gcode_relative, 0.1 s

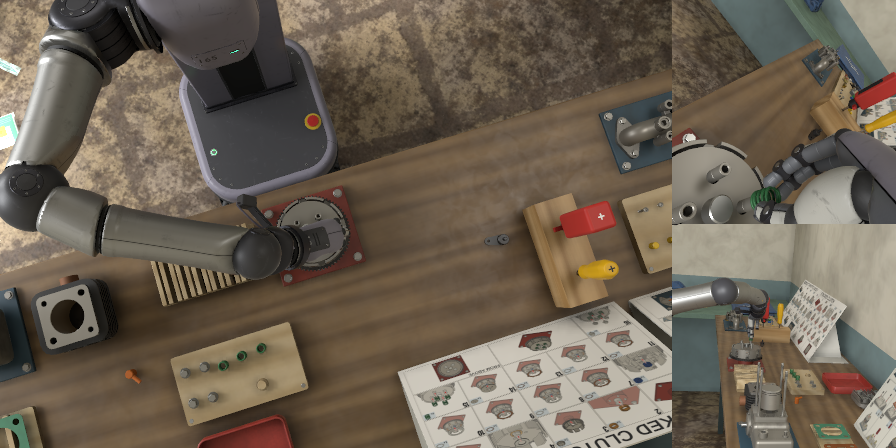R 455 71 127, 0 1 -100, 1 100 1, 9, tips 13 29 105, 20 51 105, 6 51 105, -8 35 49. Base. Camera 548 61 1122, -11 3 -99, 31 95 0

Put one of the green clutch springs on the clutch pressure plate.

G91 G1 X0.0 Y0.4 Z-1.3 A0.0 B0.0 C0.0 S0.0
